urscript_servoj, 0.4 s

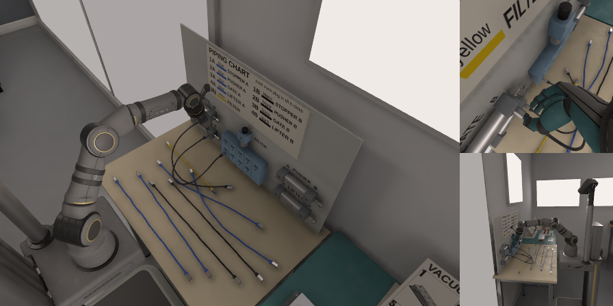R joints -34 41 -40 65 32 63 97, 628 142 208, 36 67 -65, 7 -72 -69, 20, tips 13 23 104, 18 56 105, 4 55 105. Torso joints 567. Base. Camera 106 -616 1058, 43 49 -75, 76 -65 1
servoj([-0.5978, 0.7080, -0.6928, 1.1331, 0.5544, 1.1054, 1.6995])
rq_move(192)
set_thumb([0.013, 0.023, 0.104])
set_index([0.018, 0.056, 0.105])
set_middle([0.004, 0.055, 0.105])
set_torso([0.567])
set_base([0.000, 0.000, 0.0000])

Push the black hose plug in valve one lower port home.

servoj([-0.6026, 0.6903, -0.6984, 1.1554, 0.5455, 1.1073, 1.6906])
rq_move(188)
set_thumb([0.013, 0.022, 0.104])
set_index([0.018, 0.057, 0.105])
set_middle([0.004, 0.056, 0.105])
set_base([0.000, 0.000, -0.0001])
